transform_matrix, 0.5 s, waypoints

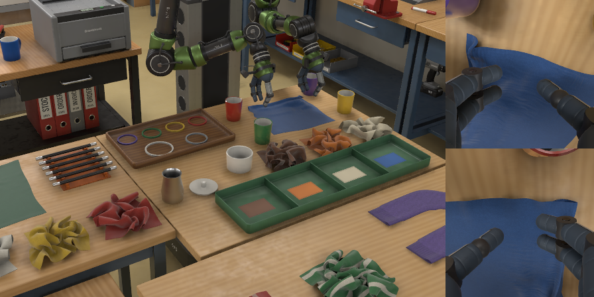R 277 -7 69, 0 0 -100, -100 7 0, 33, tips 0 -25 145, 12 25 146, -12 25 146. L 292 203 68, -1 0 -100, 99 12 -1, 35, tips 0 26 146, 12 -26 147, -12 -26 146. Base. Camera 1861 -1159 1003, -73 46 -50, 52 85 1
right matrix: -0.074 -0.997 -0.002 0.277 -0.997 0.074 0.002 -0.007 -0.002 0.002 -1.000 0.069; gripper: 0.033; thumb: 0.000 -0.025 0.145; index: 0.012 0.025 0.146; middle: -0.012 0.025 0.146
left matrix: -0.119 0.993 -0.005 0.292 0.993 0.119 -0.002 0.203 -0.001 -0.005 -1.000 0.068; gripper: 0.035; thumb: 0.000 0.026 0.146; index: 0.012 -0.026 0.147; middle: -0.012 -0.026 0.146
base: 0.000 0.000 0.000

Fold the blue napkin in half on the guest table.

right matrix: -0.091 -0.996 -0.003 0.287 -0.996 0.091 0.002 -0.014 -0.002 0.003 -1.000 0.023; gripper: 0.034; thumb: 0.000 -0.027 0.145; index: 0.012 0.025 0.147
left matrix: -0.027 1.000 -0.006 0.307 1.000 0.027 0.001 0.202 0.001 -0.006 -1.000 0.022; gripper: 0.034; index: 0.012 -0.025 0.147; middle: -0.012 -0.025 0.147
